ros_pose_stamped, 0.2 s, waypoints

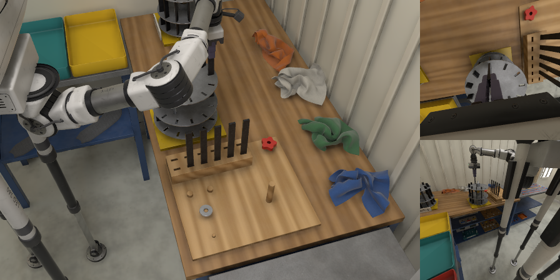R 694 281 1104, 0 0 -100, 22 -98 0, 5. Base. Camera 616 -812 1987, 4 64 -77, 100 -7 0
pose: {position: {x: 0.6937, y: 0.2807, z: 1.1039}, orientation: {x: -0.994, y: -0.110, z: -0.002, w: 0.001}}
gripper: {position: 0.0055}
base: {forward: 0.0000, left: 0.0000, turn_left: 0.000}

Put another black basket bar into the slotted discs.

pose: {position: {x: 0.6936, y: 0.2801, z: 1.0713}, orientation: {x: -0.994, y: -0.110, z: -0.002, w: 0.001}}
gripper: {position: 0.0005}
base: {forward: -0.0002, left: -0.0002, turn_left: 0.000}
